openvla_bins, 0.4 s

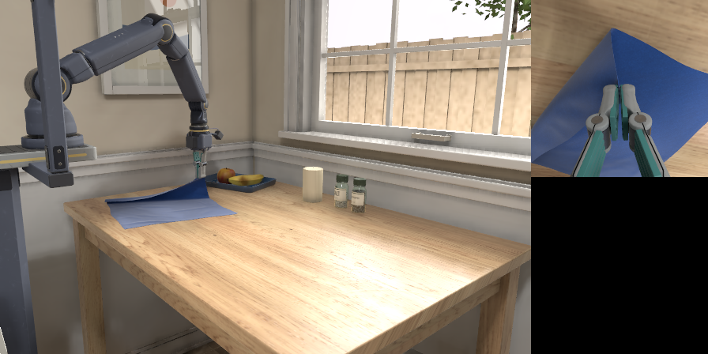R -216 -12 1465, 0 98 20, 82 12 -56, 1. Camera 381, 0 -98 -20

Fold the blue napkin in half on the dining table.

173 161 83 127 47 112 0
